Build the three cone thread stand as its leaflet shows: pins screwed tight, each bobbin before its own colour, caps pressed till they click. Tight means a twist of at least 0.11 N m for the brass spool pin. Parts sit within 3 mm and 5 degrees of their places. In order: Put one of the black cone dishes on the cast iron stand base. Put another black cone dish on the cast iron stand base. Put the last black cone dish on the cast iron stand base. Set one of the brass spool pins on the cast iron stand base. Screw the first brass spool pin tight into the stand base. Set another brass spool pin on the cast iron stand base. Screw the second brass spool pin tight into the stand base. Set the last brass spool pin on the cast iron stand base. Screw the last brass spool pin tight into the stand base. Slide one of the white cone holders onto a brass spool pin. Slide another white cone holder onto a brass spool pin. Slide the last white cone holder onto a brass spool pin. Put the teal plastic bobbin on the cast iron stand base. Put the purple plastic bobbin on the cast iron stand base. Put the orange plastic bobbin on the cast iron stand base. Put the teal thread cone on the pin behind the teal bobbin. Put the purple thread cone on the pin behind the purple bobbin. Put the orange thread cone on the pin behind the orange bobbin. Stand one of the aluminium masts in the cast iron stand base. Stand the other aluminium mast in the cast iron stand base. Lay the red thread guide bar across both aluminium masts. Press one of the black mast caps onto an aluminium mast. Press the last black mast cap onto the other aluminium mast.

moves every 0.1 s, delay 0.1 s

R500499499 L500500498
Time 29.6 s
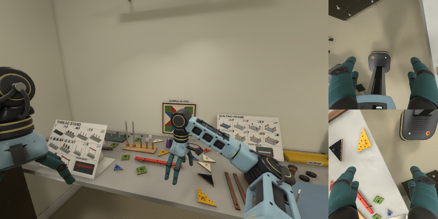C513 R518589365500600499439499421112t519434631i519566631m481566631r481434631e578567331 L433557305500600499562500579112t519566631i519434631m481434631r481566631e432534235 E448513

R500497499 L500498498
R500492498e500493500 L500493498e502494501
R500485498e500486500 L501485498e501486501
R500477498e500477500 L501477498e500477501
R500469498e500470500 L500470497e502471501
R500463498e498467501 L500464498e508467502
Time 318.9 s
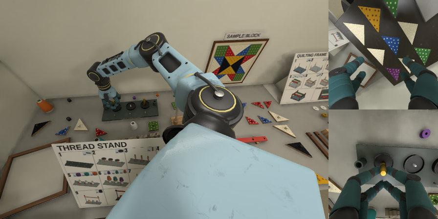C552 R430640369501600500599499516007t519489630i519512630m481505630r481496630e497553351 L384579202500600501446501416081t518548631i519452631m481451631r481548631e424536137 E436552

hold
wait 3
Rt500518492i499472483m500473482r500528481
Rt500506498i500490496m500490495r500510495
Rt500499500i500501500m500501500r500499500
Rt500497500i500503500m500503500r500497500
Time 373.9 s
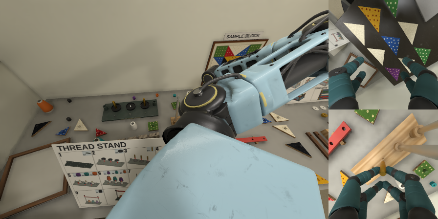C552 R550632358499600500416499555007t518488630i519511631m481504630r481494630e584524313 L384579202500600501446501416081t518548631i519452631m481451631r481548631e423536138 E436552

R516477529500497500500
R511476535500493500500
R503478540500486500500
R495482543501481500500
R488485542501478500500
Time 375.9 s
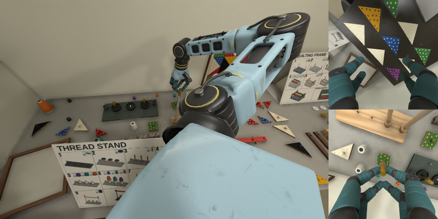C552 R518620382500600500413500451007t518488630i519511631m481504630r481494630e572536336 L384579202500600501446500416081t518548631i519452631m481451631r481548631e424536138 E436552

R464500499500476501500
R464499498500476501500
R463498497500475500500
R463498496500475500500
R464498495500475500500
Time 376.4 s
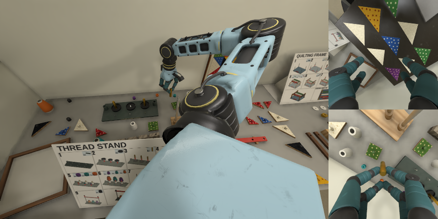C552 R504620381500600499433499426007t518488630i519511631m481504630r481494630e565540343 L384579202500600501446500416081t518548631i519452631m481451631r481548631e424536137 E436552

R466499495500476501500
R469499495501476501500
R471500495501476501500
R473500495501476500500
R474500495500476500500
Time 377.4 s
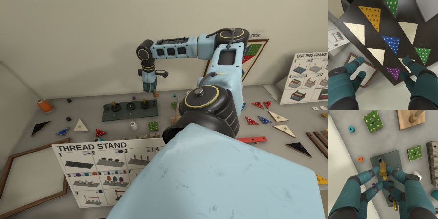C552 R482620378501600499492499400007t518488630i519511631m481504630r481494630e552549352 L384579202500600501446500416081t518548631i519452631m481451631r481548631e424536137 E436552

R473501494500475500500
R474501494500475500500
R474501494501476501500
R474501494501476501500
R474500494501476501500
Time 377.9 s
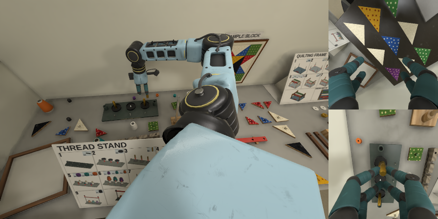C552 R472621376501600499525499403007t518488630i519511631m481504630r481494630e544554354 L384579202500600501446500416081t518548631i519452631m481451631r481548631e424536137 E436552

R474500494500476500500
R474500495500476500500
R474500494500476500500
R473500494500476500500e474507504
R473500494501476500500
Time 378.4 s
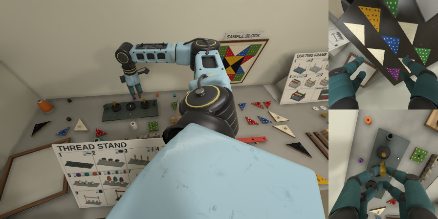C552 R462622374501600499554499416007t518488630i519511631m481504630r481494630e535558356 L384579202500600501446500416081t518548631i519452631m481451631r481548631e424536137 E436552

R474500494501476500500
R476502495501475501500
R478505495500476501500
R480511496500480501500
R482517496500485500500
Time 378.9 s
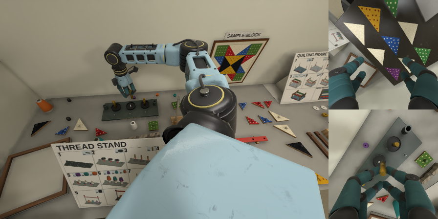C552 R452622372501600500578499438007t518488630i519511631m481504630r481494630e526559356 L384578202500600501446500416081t518548631i519452631m481451631r481548631e424536137 E436552

R488524496
R493527497i500473484
R498526498
R499522499
R501514499
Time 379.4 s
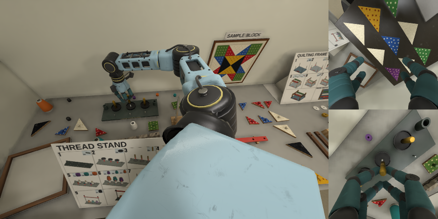C552 R449632371501600500583499444007t518488630i519511631m481504630r481494630e522563355 L384578202500600501446501416081t518548631i519452631m481451631r481548631e424536137 E436552

hold
R501502499
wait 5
R500498499
hold
hold
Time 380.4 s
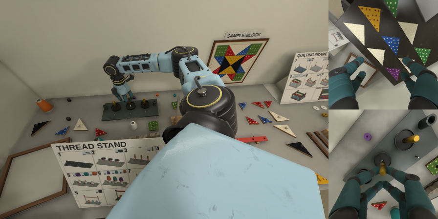C552 R448634371501600500582499443007t518488630i519511631m481504630r481494630e521564355 L384578202500600501446501416081t518548631i519452631m481451631r481548631e424536137 E436552

R501499499
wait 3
R501500500
hold
R501501500
R500502500
R500503500
R500503500
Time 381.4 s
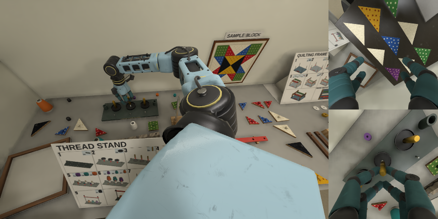C552 R448634371501600500582499443007t518488630i519511631m481504630r481494630e521564355 L384578202500600501446501416081t518548631i519452631m481451631r481548631e424536137 E436552

R501503500
R501503500
R501503500
R501502499
R501502499
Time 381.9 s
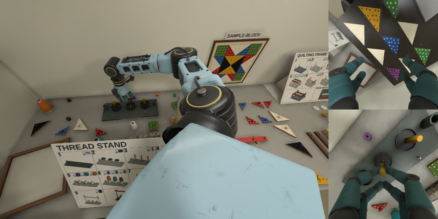C552 R448636372501600500582499443007t518488630i519511631m481504630r481494630e521565355 L384578202500600501446501416081t518548631i519452631m481451631r481548631e424536137 E436552

hold
hold
R501500500500502500500
R501500500500505500500
R500500501500509500500
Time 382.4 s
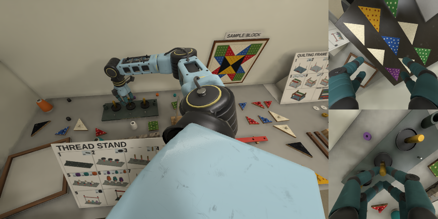C552 R448637372501600500582499443007t518488630i519511631m481504630r481494630e520565355 L384578202500600501446501416081t518548631i519452631m481451631r481548631e424536137 E436552

R500499501501513500500
R499499501501515500500
R499499501500516500500
R499500501500517500500
R499500501500517500500
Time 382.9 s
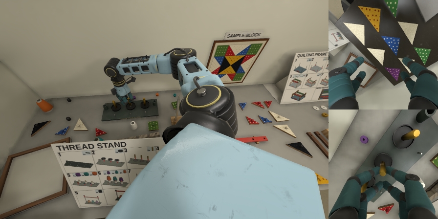C552 R448637372501600500571499429007t518488630i519511631m481504630r481494630e520565355 L384579202500600501446501416081t518548631i519452631m481451631r481548631e424536137 E436552

R499500501500517500500
R499500502500517500500
R500500502500517500500
R500500502500516500500
R500500501500516500500
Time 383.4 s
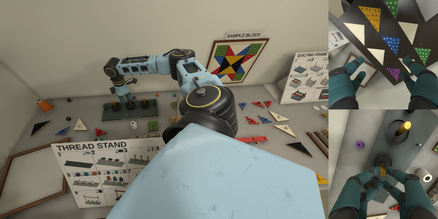C552 R447637373501600499553499415007t518488630i519511631m481504630r481494630e519566355 L384579202500600501446501416081t518548631i519452631m481451631r481548631e424536137 E436552

R499499501500516500500
R499499501500517500500
R499499502501517500500
R500499502501517501500
R500499502500516501500
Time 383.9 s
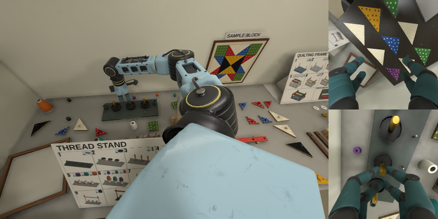C552 R447637374501600499533499406007t518488630i519511631m481504630r481494630e518566354 L384579202500600501446501416081t518548631i519452631m481451631r481548631e424536137 E436552

R500500501500515501500
R501500501500514500500
R501500501500512500500
R501500501500509500500
R501500500500506500500
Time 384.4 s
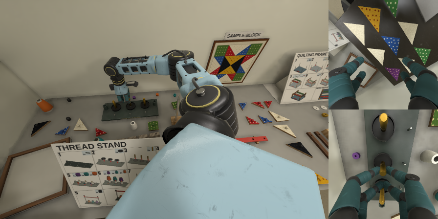C552 R446638374500600499514499401007t518488630i519511631m481504630r481494630e518567354 L384579202500600501446501416081t518548631i519452631m481451631r481548631e424536137 E436552

hold
hold
hold
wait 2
R500500500
hold
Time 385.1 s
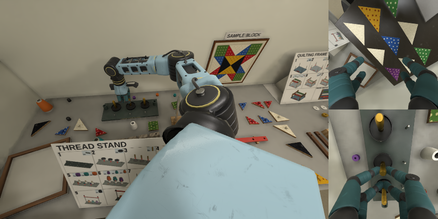C552 R446638374500600499510499401007t518488630i519511631m481504630r481494630e518567354 L384578202500600501446501416081t518548631i519452631m481451631r481548631e424536137 E436552

R500501500
R501502500
R501502500
R501502500
R500502499
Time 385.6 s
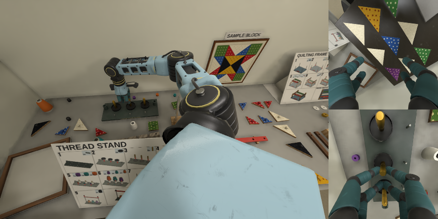C552 R446639375500600499510499401007t518488630i519511631m481504630r481494630e518567354 L384579202500600501446501416081t518548631i519452631m481451631r481548631e424536137 E436552

hold
R501502500500501500500
R501502501500504500500
R501502501500508500500
R501501502500515500500e497498499
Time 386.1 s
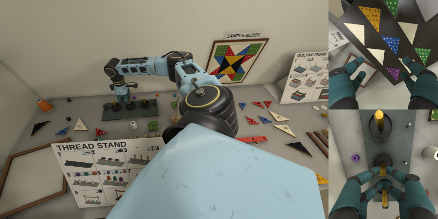C552 R446639375501600499507499400007t518488630i519511630m481504630r481494630e517568354 L384579202500600501446501416081t518548631i519452631m481451631r481548631e424536138 E436552

R502501503500520500500
R502501504500524500500
R502501504500526500500
R502501504500526500500
R502501505500527500500
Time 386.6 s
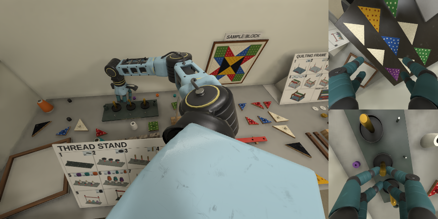C552 R446640376501600499478499403007t518488630i519511630m481504630r481494630e517568354 L384580202500600501446501416081t518548631i519452631m481451631r481548631e424536138 E436552

R503501504500527500500
R503501504500527500500
R504501504501526501500
R504501504501526501500
R504502503501526500500
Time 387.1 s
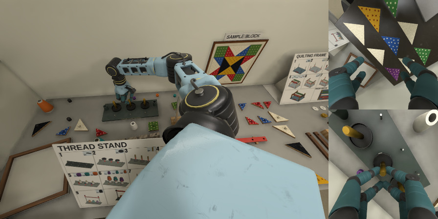C552 R446640378500600499445499416007t518488630i519511630m481504630r481494630e517569354 L384580202500600501446501416081t518548631i519452631m481451631r481548631e424536138 E436552

R504502503500527500500
R505502503500527500500
R505501503500527500500
R505501502500526500500
R505502502500526500500t500516493i500472483
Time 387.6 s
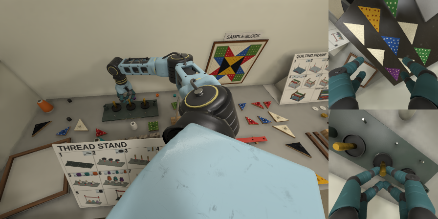C552 R447640379500600499420499440007t518488630i519511630m481504630r481494630e518569354 L384580202500600501446501416081t518548631i519452631m481451631r481548631e424536138 E436552

R505502502500526500500e502498501
R506501502500527500500
R506501502500527500500
R506501501500527500500
R506501501500526500500
